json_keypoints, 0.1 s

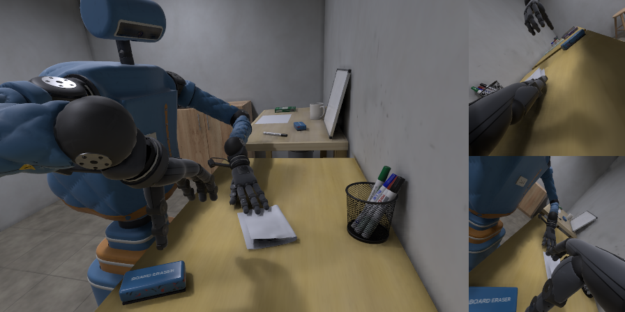R 413 -353 879, 3 14 -99, 7 99 14, 96, tips 20 -12 122, 29 106 123, 6 107 125, -18 107 121. L 445 -55 710, 14 -27 -95, -44 85 -31, 29, tips 58 -103 74, 33 -143 96, 6 -153 101, -22 -144 97. Camera 615 -683 1100, -27 91 -32, 96 26 -9
{"right": {"points": [409.0, -369.3, 997.4, 408.7, -410.3, 870.6, 416.5, -295.7, 886.6], "thumb": [19.9, -12.1, 122.3], "index": [29.1, 105.9, 123.5], "middle": [5.6, 107.0, 124.7], "ring": [-18.0, 106.8, 120.8]}, "left": {"points": [428.0, -22.6, 823.9, 434.2, -34.8, 702.3, 455.5, -75.9, 717.2], "thumb": [58.5, -103.0, 74.2], "index": [33.4, -143.0, 96.4], "middle": [5.6, -153.2, 101.0], "ring": [-21.9, -144.3, 97.1]}}

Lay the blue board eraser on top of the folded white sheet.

{"right": {"points": [398.1, -374.7, 993.0, 402.0, -413.8, 868.1, 398.3, -309.6, 879.4], "thumb": [16.6, -3.6, 123.5], "index": [28.2, 96.9, 125.1], "middle": [5.6, 96.1, 124.7], "ring": [-17.0, 96.1, 120.8]}, "left": {"points": [428.6, -23.3, 821.8, 434.4, -35.2, 700.3, 454.3, -73.8, 713.6], "thumb": [58.3, -103.2, 74.3], "index": [33.2, -143.0, 96.7], "middle": [5.6, -147.2, 107.0], "ring": [-21.9, -143.9, 97.1]}}
